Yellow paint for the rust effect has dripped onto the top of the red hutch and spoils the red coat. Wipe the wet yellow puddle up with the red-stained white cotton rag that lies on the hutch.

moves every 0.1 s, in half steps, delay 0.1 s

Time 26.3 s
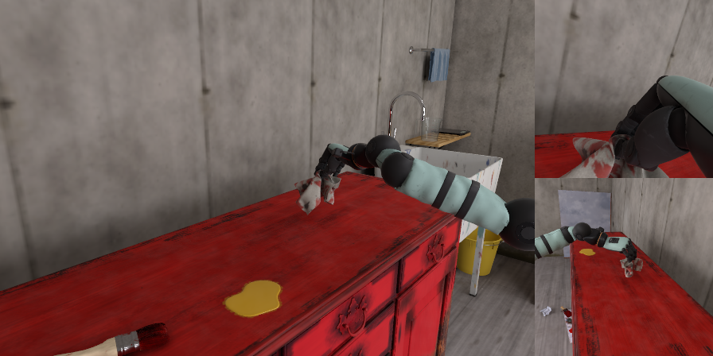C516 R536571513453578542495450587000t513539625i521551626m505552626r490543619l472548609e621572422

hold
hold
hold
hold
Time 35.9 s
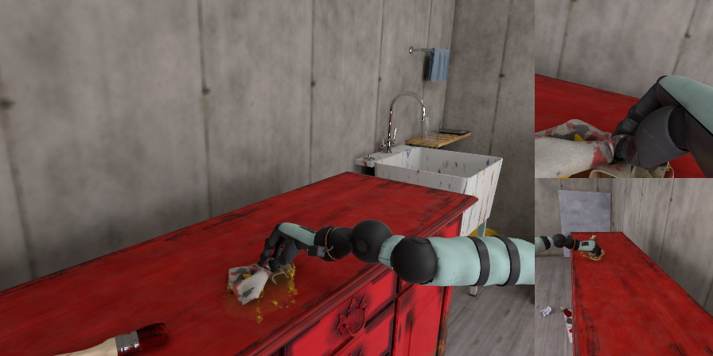C516 R498598436440578517458450576000t513539625i521551626m505553626r490542619l472548609e621577395

R507504521
R507504521500502500500
R507504521
R507504521498502501500
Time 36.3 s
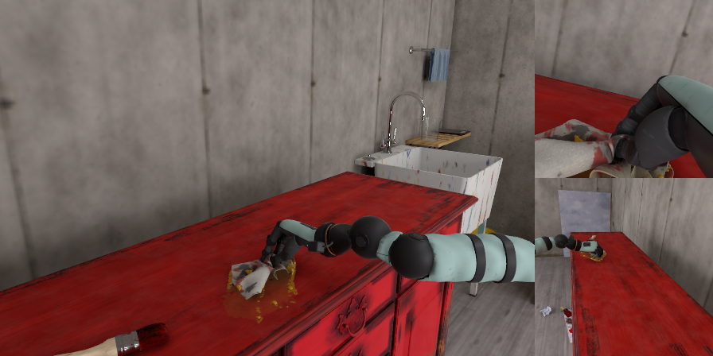C516 R499598440440578518459450576000t513539625i521551626m505553626r490542619l472548609e621577397

R507504521
R505504522500502500500
R505504522
R507504521499502498500
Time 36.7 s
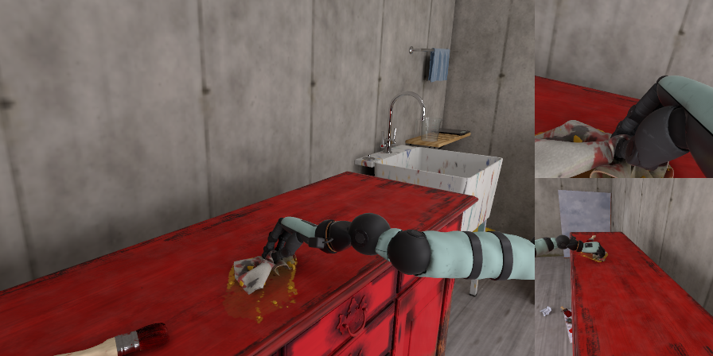C516 R500598444440578519460450577000t513539625i521551626m505553626r490542619l472548609e622577398

R507504521
R505504522500502500500
hold
hold
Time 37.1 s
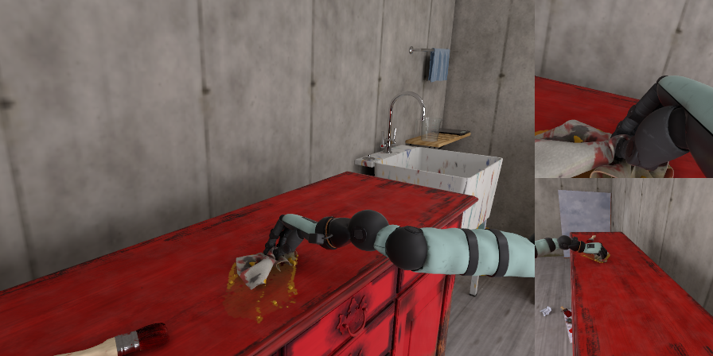C516 R501598449440578519460451577000t513539625i521551626m505553626r490542619l472548609e622577400

R503504501
hold
hold
R503482501
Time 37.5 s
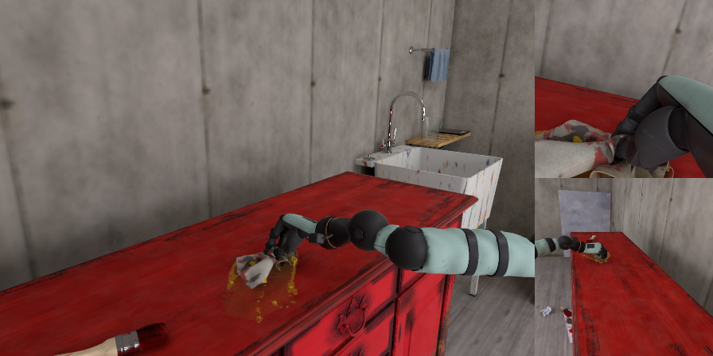C516 R501598449440578519460451577000t513539625i521551626m505553626r490542619l472548609e622577400

R503458501
R498430501
R497414499
R496410493
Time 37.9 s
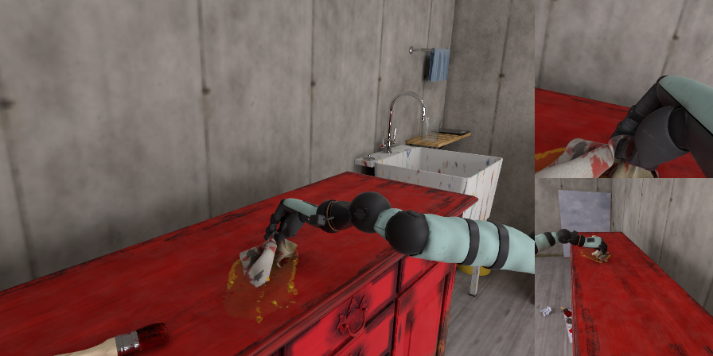C516 R501586449440578519461451578000t513539625i521551626m505553626r490542619l472548609e621576400

R490414482
R479434459500494500500
R467460435500488500500
R463484422501486502500
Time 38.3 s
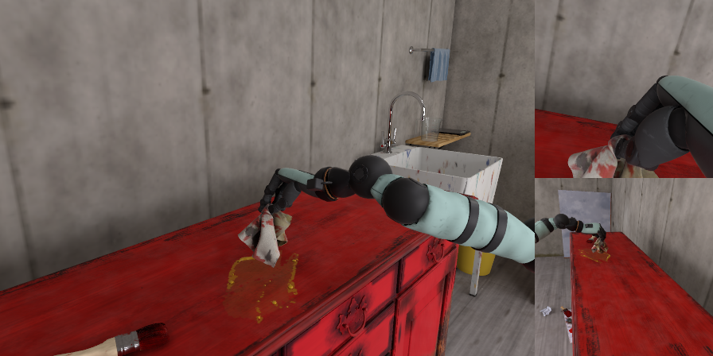C516 R498570442440578517458451576000t513539625i521551626m505553626r490542619l472548609e614572398

R460494418501486502500
R459500416501486502500
R457498417501486502500
R462502418498486501500
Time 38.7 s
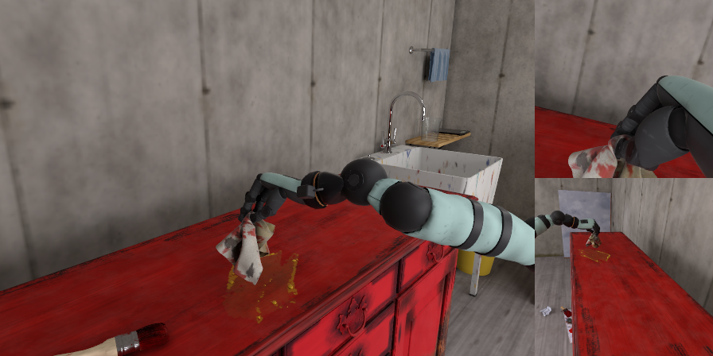C516 R488569424437577511451450571000t513539625i521551626m505553626r490542619l472548609e610569392

R460500418499486503500
R460500418501488502500
R459498416501486502500
R460500418501486502500
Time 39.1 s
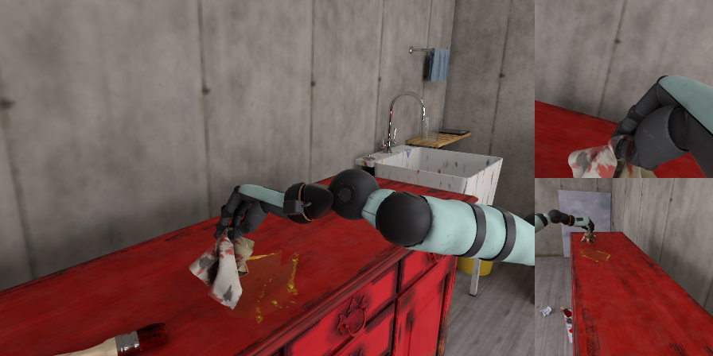C516 R479569405436576505444449566000t513539625i521551626m505553626r490542619l472548609e606564386

R464502425500488500500
R471498442498490501500
R481500460500492500500
R492502482500496500500
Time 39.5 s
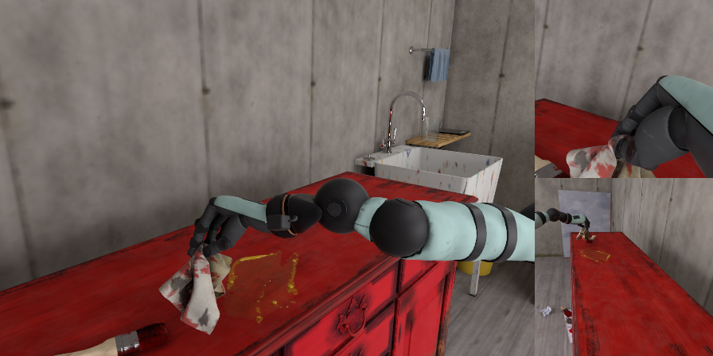C516 R472569390435576499439449561000t513539625i521551626m505553626r490542619l472548609e602559381

hold
hold
hold
hold
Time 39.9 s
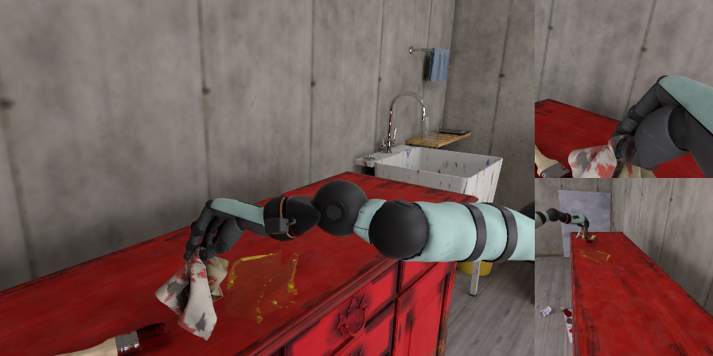C516 R471569388435576498439449560000t513539625i521551626m505553626r490542619l472548609e601558380

hold
hold
hold
hold
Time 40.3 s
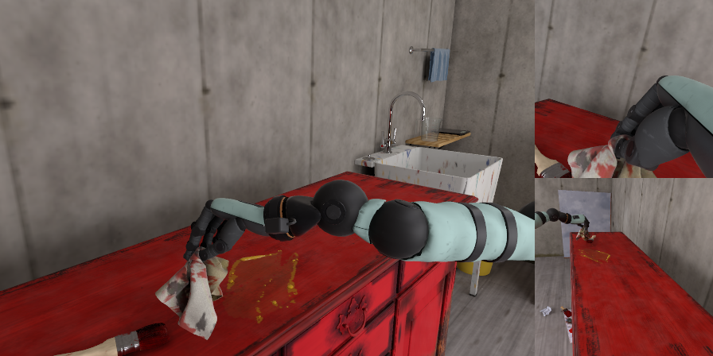C516 R471569389435576498439449560000t513539625i521551626m505553626r490542619l472548609e601558380

hold
hold
hold
hold
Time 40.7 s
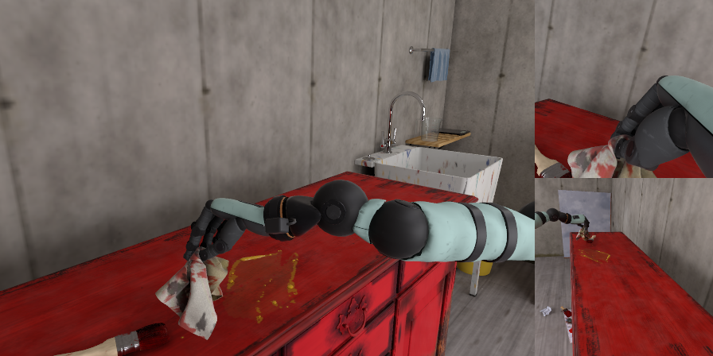C516 R471569389435576498439449560000t513539625i521551626m505553626r490542619l472548609e601558380

hold
hold
R501506523500502500500
R502514546500506500500
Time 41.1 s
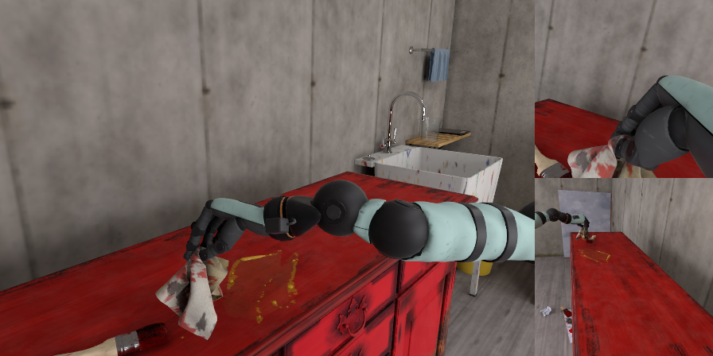C516 R471569389435576498439449560000t513539625i521551626m505553626r490542619l472548609e601558380

R503526568500510500500
R504536574500512500500
R507548569500510500500
R510556551500508500500
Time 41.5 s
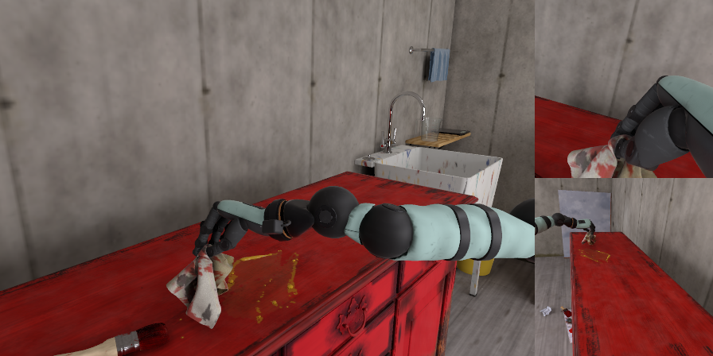C516 R472576404435576503444449565000t513539625i521551626m505553626r490542619l472548609e601559385

R510560539500506500500
R510564531500504500500
R511566528500504500500
R510562526500504500500
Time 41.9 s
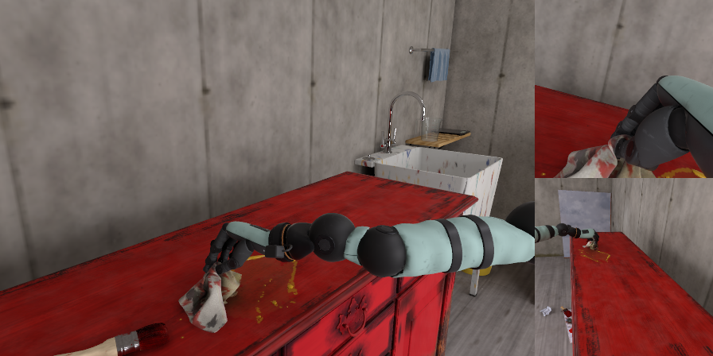C516 R474590413435576506446449567000t513539625i521551626m505553626r490542619l472548609e604562389

R509544529500504500500
R508526527500504500500
R510514524500504500500
R512508524501504497500
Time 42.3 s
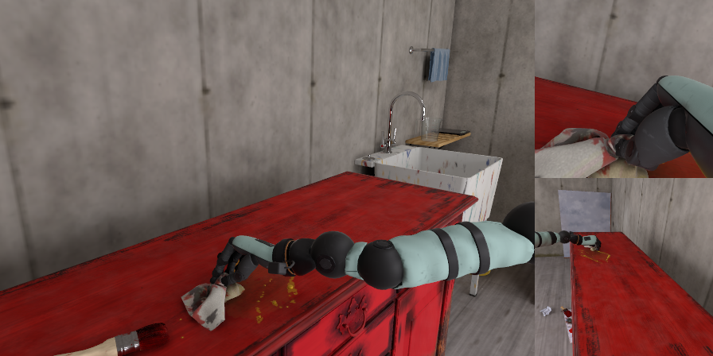C516 R476597418435576508449449569000t513539625i521551626m505553627r490542619l472548609e604563391

R513508527501504497500
R513508527499504498500
R513508527499504498500
R513508527499504498500
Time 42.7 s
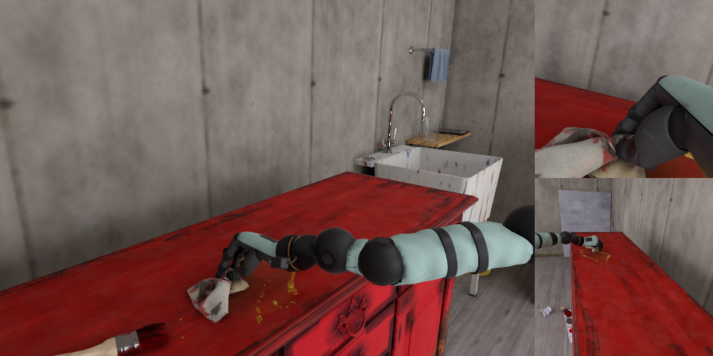C516 R478597424436576510450449570000t513540625i521551626m505553627r490542619l472548609e606565393

R513508527499504498500
R513508527501504497500
R511508528502506499500
R511508528
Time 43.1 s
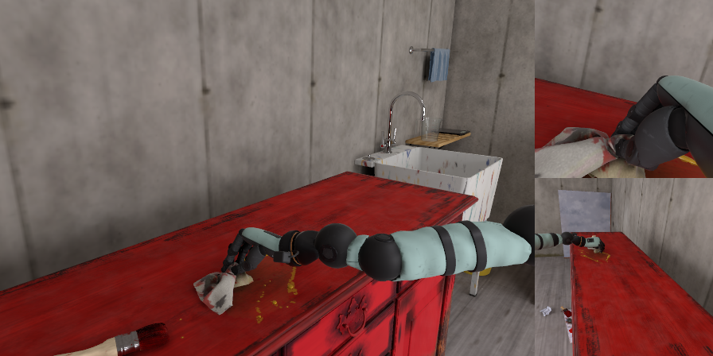C516 R480597429436576512452449572000t513540625i521551626m505553627r490542619l472548609e607566395

R512506526499504498500i498473486
R513508527499504498500
R513508527499504498500
R513506527501504497500
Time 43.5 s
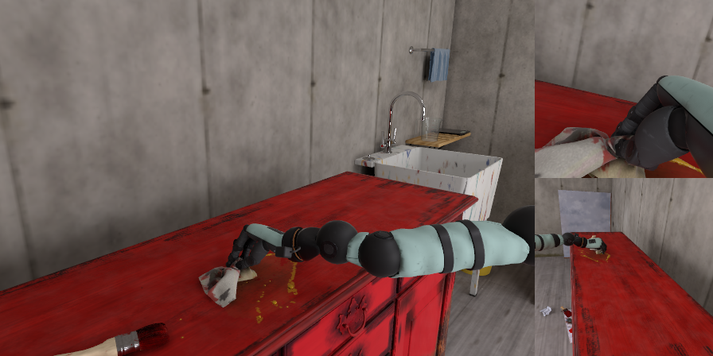C516 R482597435436576513455449573000t513540625i521551626m505553627r490542619l472548609e608567397

R514508525501504497500
R514508525499506498500
R516508524
R515506522500504500500
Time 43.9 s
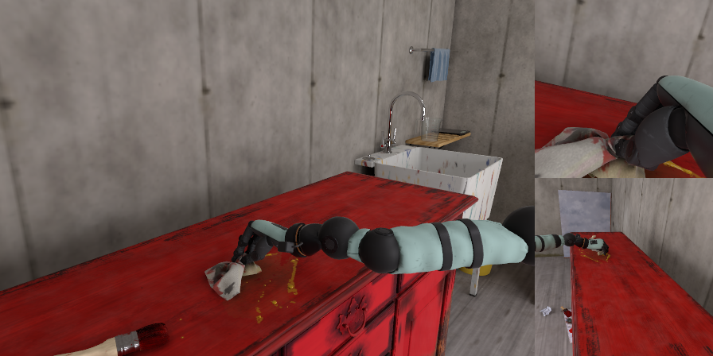C516 R484597440437576515457450575000t513540625i521551626m505553627r490542619l472548609e609567398

R515508520
R512508517501502497500
R514506517501504497500
R514508517
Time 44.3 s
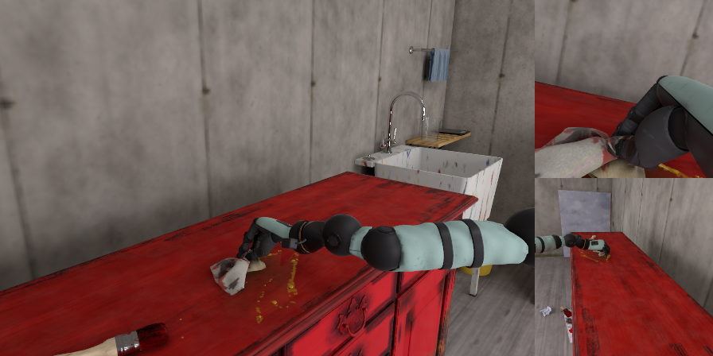C516 R487597444438576517458449575000t513540625i521551626m505553627r490542619l472548609e610569400

R513508515499502498500
R516506516499504498500
R516508516
R515508514499502498500
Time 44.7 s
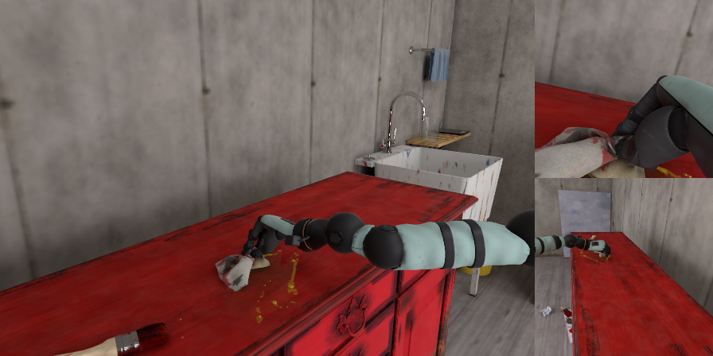C516 R489597447438576518460449576000t513540625i521551626m505553627r490542619l472548609e612570400

R515506514499502498500
R515508514499504498500
R515508514
R517508514501502497500
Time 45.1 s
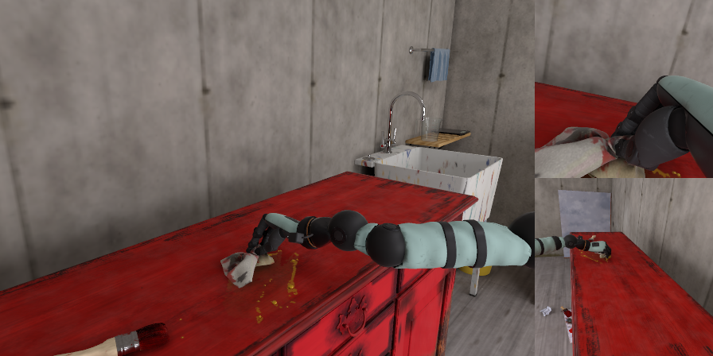C516 R492597450439577519461450577000t513540625i521551626m505553627r490542619l472548609e613571401

R517508515501502497500
R516508516499504498500
R516506516
R515506514499502498500
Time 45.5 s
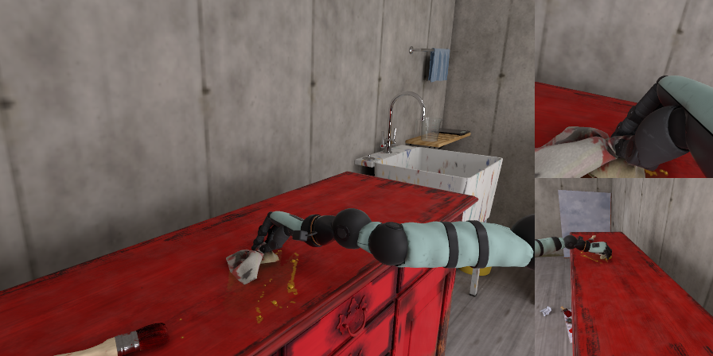C516 R495597453440577520462450578000t513540625i521551626m505553627r490542619l472548609e615572402

R515508514499504498500
R514508512
R515508514
R516508516501502497500
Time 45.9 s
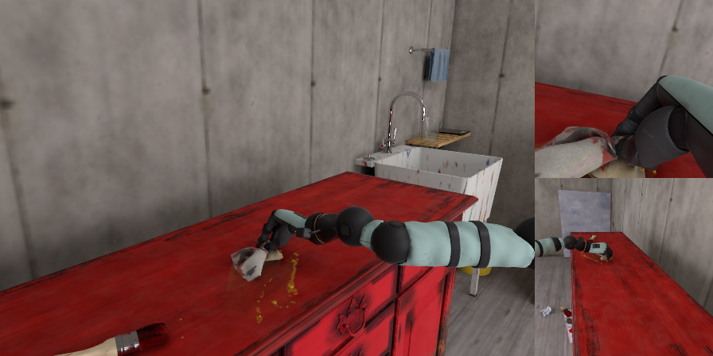C516 R497597455440577521464450579000t513540625i521551626m505553627r490542619l472548609e616573403

R515506514499504498500
R515506514499504498500
R516508516
R515508514500502500500
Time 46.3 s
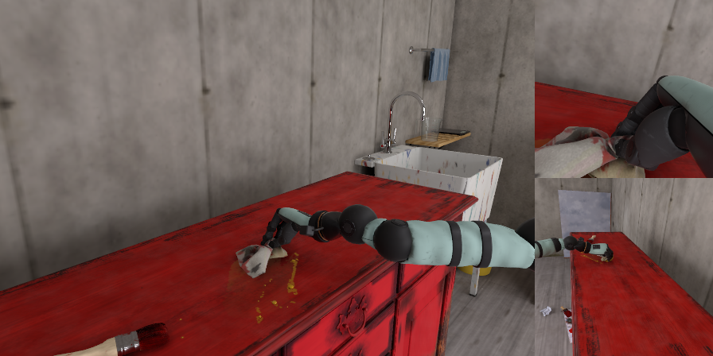C516 R500597458441577522465450579000t513540625i521551626m505553627r490542619l472548609e618574403

R515508514500504500500
R515508514499504498500
R517506514
R517506514499502498500
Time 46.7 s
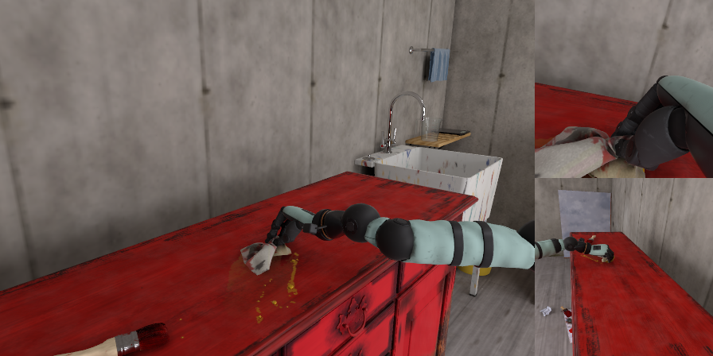C516 R502597461441577523467450580000t513540625i521551626m505553627r490542619l472548609e619575404

R515508514499504498500
R516508516
R516506516501502497500
R515506514501504497500
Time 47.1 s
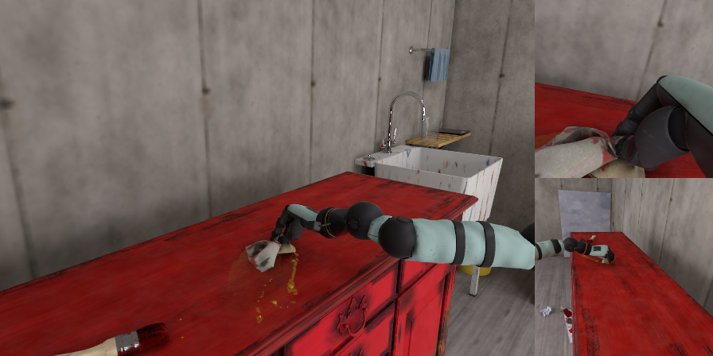C516 R505597464442578524468451581000t513540625i521551626m505553627r490542619l472548609e621576405

R514508512
R515508514499502498500
R515508514499502498500
R514506512499504498500
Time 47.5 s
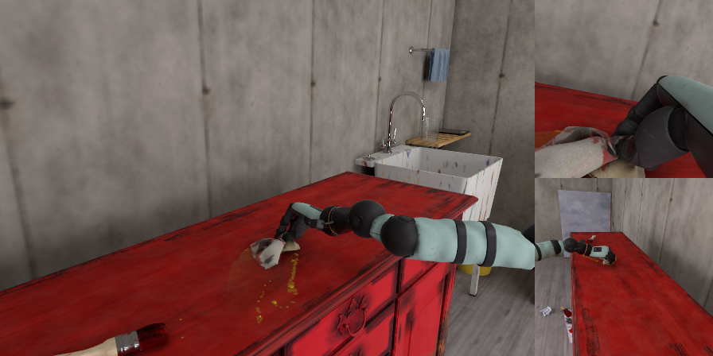C516 R508597467443578526469450581000t513540625i521551626m505553627r490542619l472548609e622577405

R511506509
hold
R503508501500500500500
R503508501
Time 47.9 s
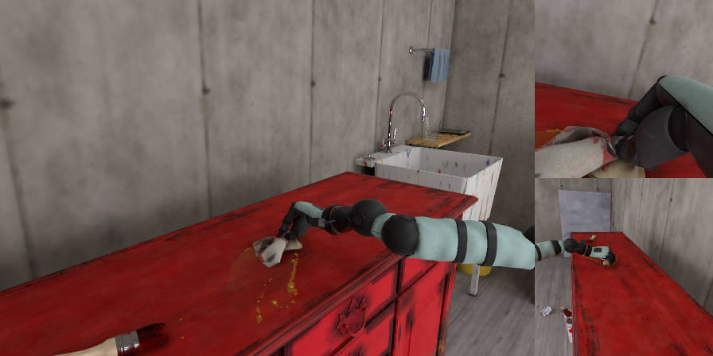C516 R509597468443578527470451582000t513540625i521551626m505553627r490542619l472548609e623577406

hold
hold
R503492501
R504470501
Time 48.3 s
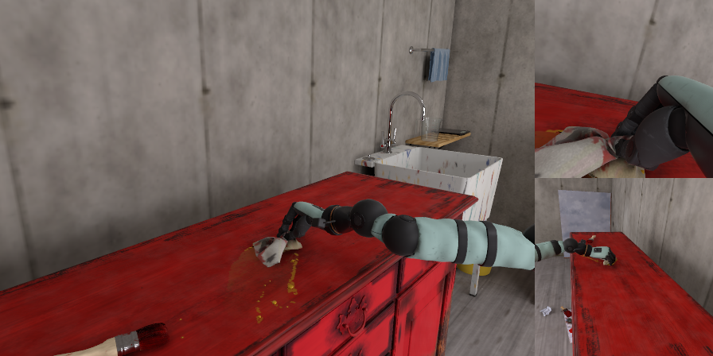C516 R509597468443578526470451582000t513540625i521551626m505553627r490542619l472548609e623577406

R500442500
R497416499
R496406493
R495408485
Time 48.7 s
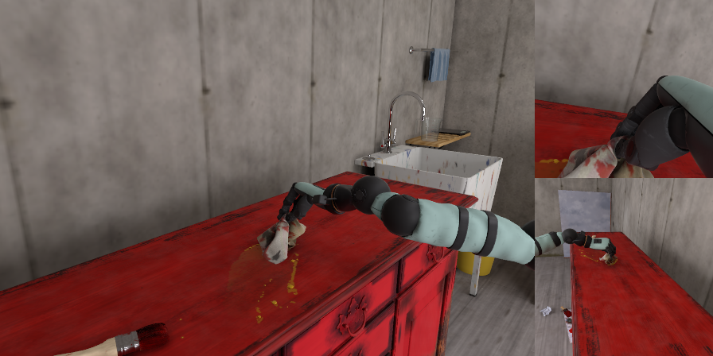C516 R509583468443578527470451582000t513540625i521551626m505553627r490542619l472548609e621576406

R486426462500496500500
R473454435500488500500
R468480418500484500500
R467492414500484500500
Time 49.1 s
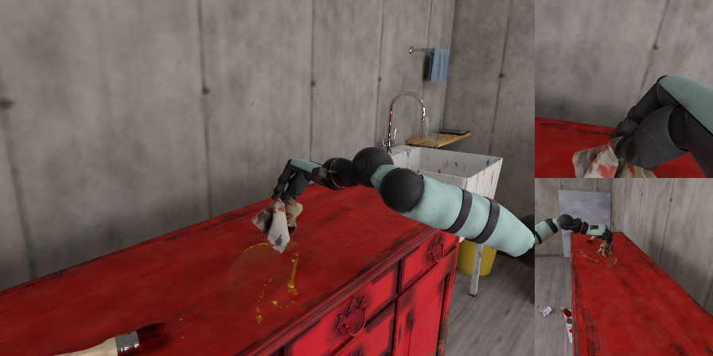C516 R505569457442578523466451580000t513540625i521551626m505553627r490542619l472548609e615572403

R466498412501484502500
R465500410501486502500
R467502410498486501500
R465500410498484501500
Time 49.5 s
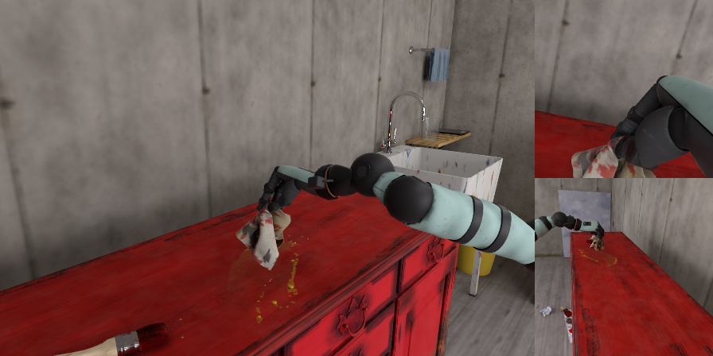C516 R497569437439577517457450575000t513540625i521551626m505553627r490542619l472548609e613571396

R466502412500484500500
R466500412501484502500
R466500412501484502500
R466500412500486500500
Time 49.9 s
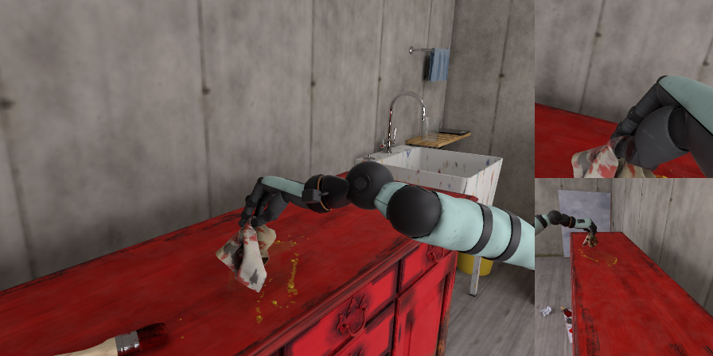C516 R489569418437577509449450570000t513540625i521551626m505553627r490542619l472548609e611570390

R466498412498486501500
R465498410499484503500
R469502413501484502500
R467500416500486500500
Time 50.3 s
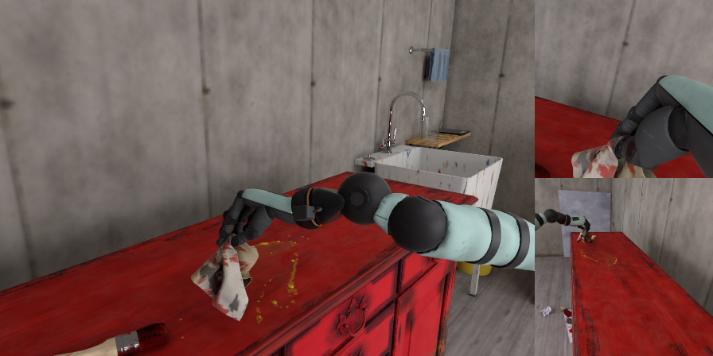C516 R481569398436576502442449563000t513540625i521551626m505553627r490542619l472548609e608566384

R473500429500488500500
R479498448501490502500
R489500472
R494498489
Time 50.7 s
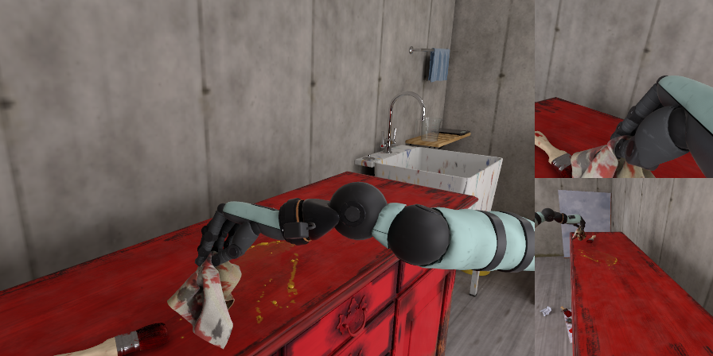C516 R476569384435576497437449558000t513540625i521551626m505553627r490542619l472548609e605562379

hold
hold
hold
hold
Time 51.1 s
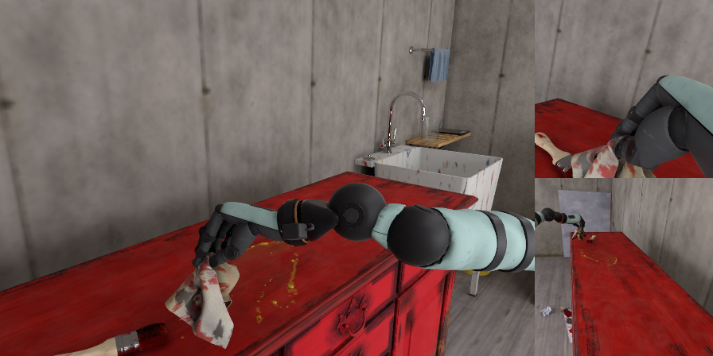C516 R476569383435576497437449558000t513540625i521551626m505553627r490542619l472548609e605561378

hold
hold
hold
hold
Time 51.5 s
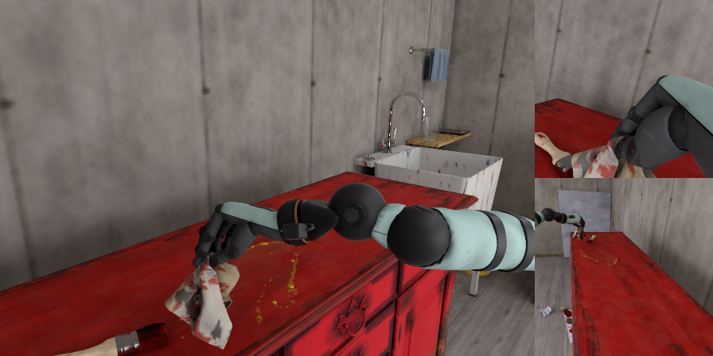C516 R476569383435576497437449558000t513540625i521551626m505553627r490542619l472548609e605561378

hold
hold
R520510496499498498500
R541524496
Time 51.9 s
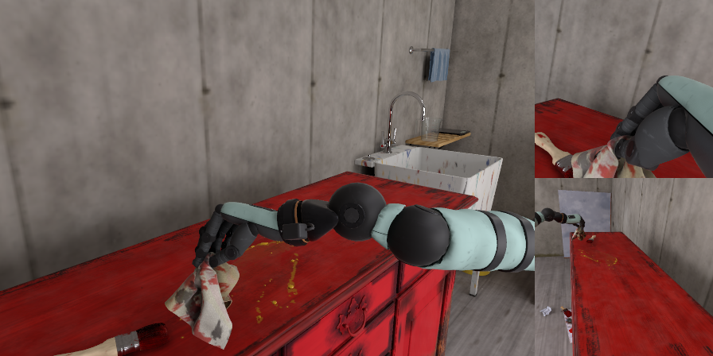C516 R476569383435576497437449558000t513540625i521551626m505553627r490542619l472548609e605561378

R552542498
R550552505501500497500
R540562515501502497500
R527566521499504498500
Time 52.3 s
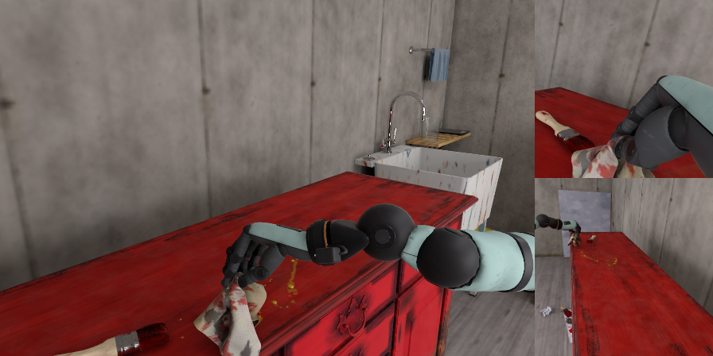C516 R487579383437577497436450558000t513540625i521551626m505553627r490542619l472548609e614570379

R520568525
R519566526500504500500
R519556526500504500500
R519544526499504498500
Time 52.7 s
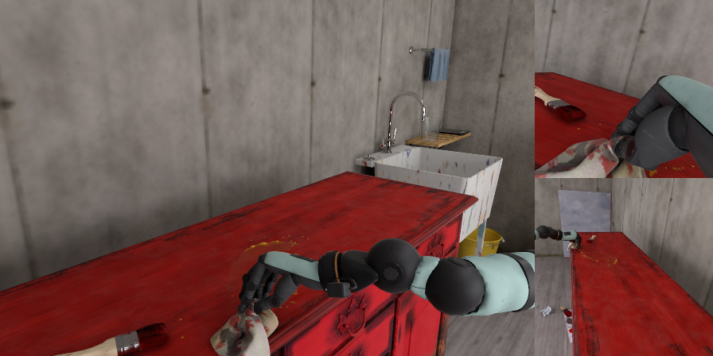C516 R492594388437578498437450560000t513540625i521551626m505553627r490542619l472548609e621575382

R520526531499506498500
R523510533499506498500
R523508535501506497500
R525508534501506497500
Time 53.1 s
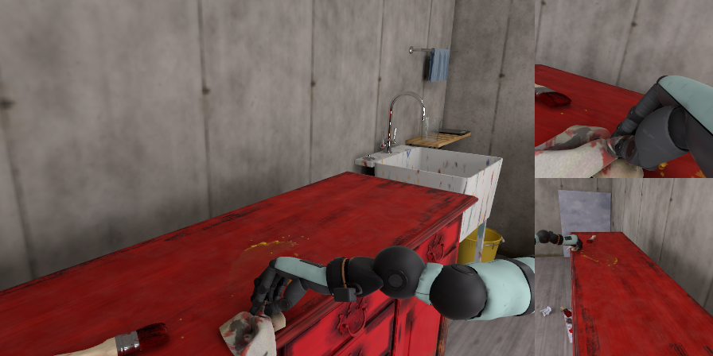C516 R496597395437578500439451563000t513540625i521551626m505553627r490542619l472548609e625578385

R525506534501506497500
R525508534499506498500
R523506535499506498500
R526506536501506497500
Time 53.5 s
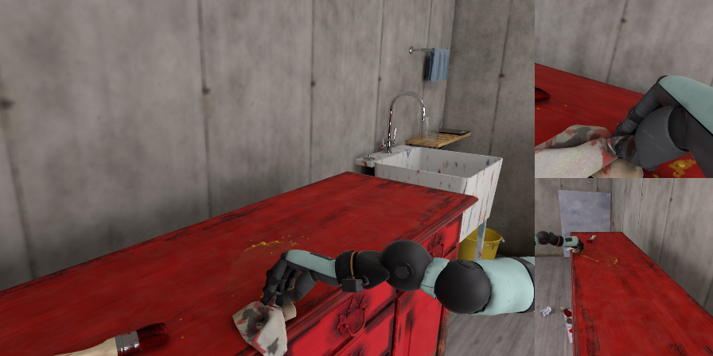C516 R501597402438578503442451565000t513540625i521551626m505553627r490542619l472548609e629581387

R524508536501506497500
R522506535499506498500
R520506536499506498500
R517508534501506497500
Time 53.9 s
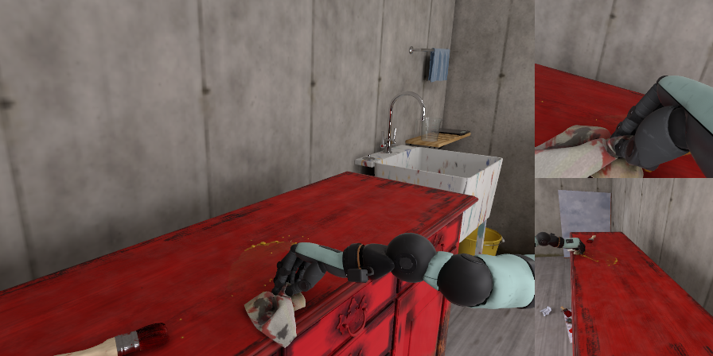C516 R506597409438579506444452568000t513540625i521551626m505553627r490542619l472548609e632582389

R513506534501506497500
R513506534499506498500
R511506534499506498500
R508506533501506497500
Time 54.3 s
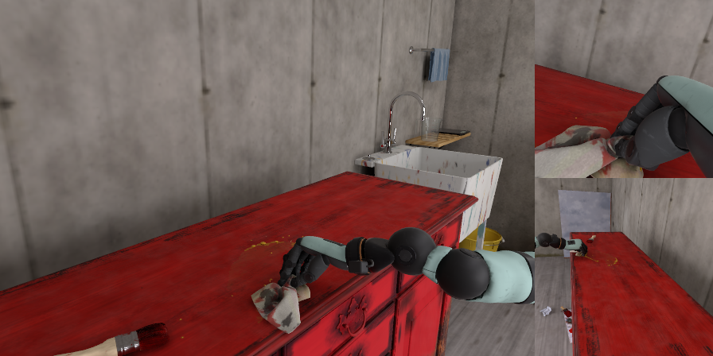C516 R508597416439579508447452570000t513540625i521551626m505553627r490542619l472548609e633583391

R506506534502506499500
R506506534500506500500
R506508534499506498500
R506506534499506498500
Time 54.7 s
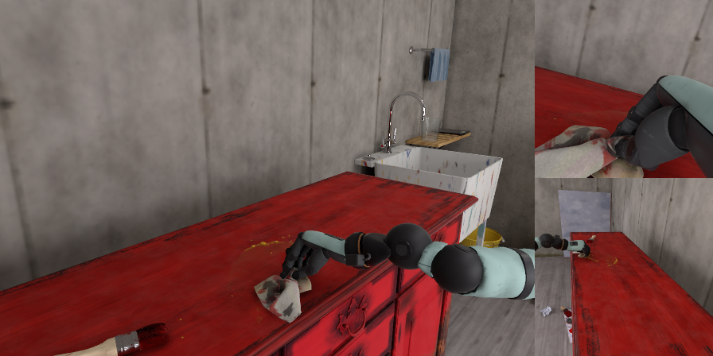C516 R510597423439579511450452572000t513540625i521551626m505553627r490542619l472548609e634583392

R506506534499506498500
R506508534502506499500
R506506534502506499500
R508506533499506498500
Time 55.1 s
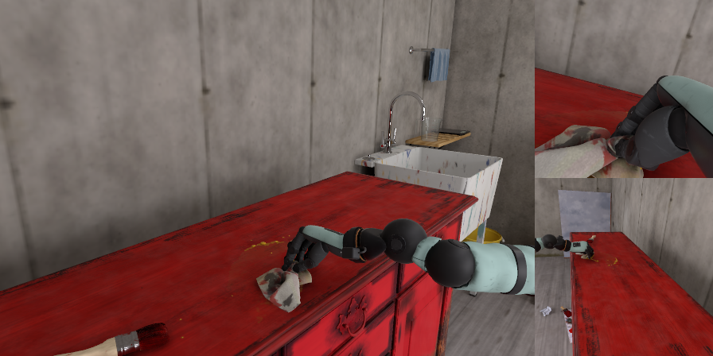C516 R511597430440579514453451574000t513540625i521551626m505553627r490542619l472548609e633583394

R506506534499506498500
R506506534500506500500
R506506534500506500500
R506506534501506497500
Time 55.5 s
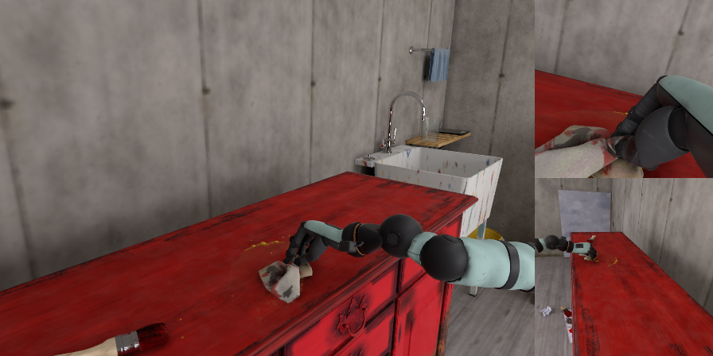C516 R512597437440579516456452576000t513540625i521551626m505553627r490542619l472548609e633583396

R506506534501506497500
R506506532500506500500
R506506534500506500500
R504506534499506498500
